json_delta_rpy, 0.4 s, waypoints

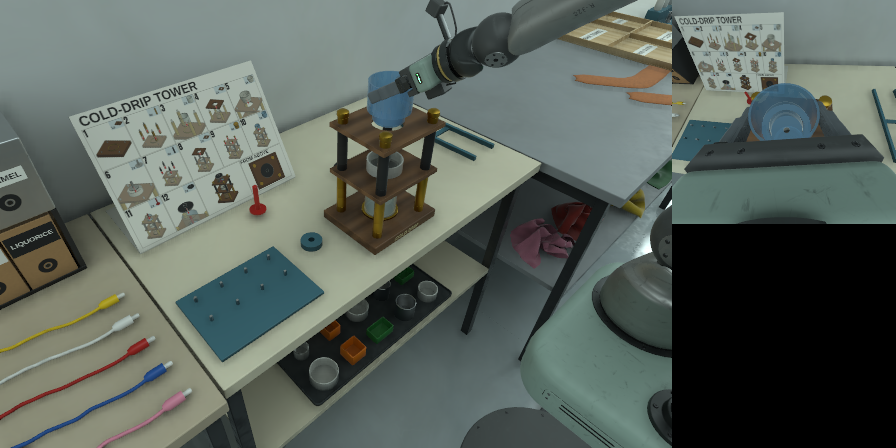R 573 67 319, 80 15 -57, 19 -98 0, 86. Base. Camera 28 672 690, 57 -49 -66, -65 -76 1

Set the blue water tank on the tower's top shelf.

{"arm": {"position": {"x": 0.0, "y": -0.5, "z": -9.0}, "grip": 0.69}}
